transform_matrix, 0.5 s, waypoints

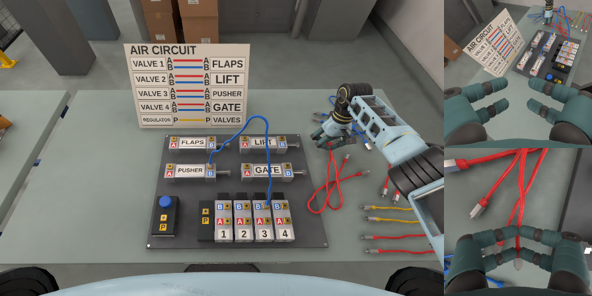R 535 -377 847, -16 -2 -99, -12 99 0, 0, tips 19 -7 110, 19 8 109, -19 9 107, -19 -9 107. L 383 382 1241, 45 -60 -66, -86 -50 -13, 26, tips 19 21 109, 19 -21 109, -19 -21 109, -19 21 109. Base. Head 0 57. Camera 124 1 1479, 54 0 -84, 0 -100 0
right matrix: -0.981 -0.118 -0.155 0.535 -0.116 0.993 -0.022 -0.377 0.157 -0.004 -0.988 0.847; gripper: 0.000; thumb: 0.019 -0.007 0.110; index: 0.019 0.008 0.109; middle: -0.019 0.009 0.107; ring: -0.019 -0.009 0.107
left matrix: 0.253 -0.857 0.450 0.383 -0.626 -0.499 -0.599 0.382 0.738 -0.130 -0.663 1.241; gripper: 0.026; thumb: 0.019 0.021 0.109; index: 0.019 -0.021 0.109; middle: -0.019 -0.021 0.109; ring: -0.019 0.021 0.109
base: 0.000 0.000 0.000
head: 0.000 0.997

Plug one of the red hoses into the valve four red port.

right matrix: -0.693 -0.719 0.044 0.508 -0.714 0.694 0.095 -0.380 -0.098 0.035 -0.995 0.956; thumb: 0.019 0.003 0.102; index: 0.019 -0.007 0.097; middle: -0.019 -0.001 0.100; ring: -0.019 0.002 0.099
left matrix: 0.253 -0.856 0.451 0.382 -0.627 -0.500 -0.597 0.382 0.737 -0.132 -0.663 1.241; index: 0.019 -0.022 0.109; middle: -0.019 -0.022 0.109; ring: -0.019 0.022 0.109
head: -0.002 0.996
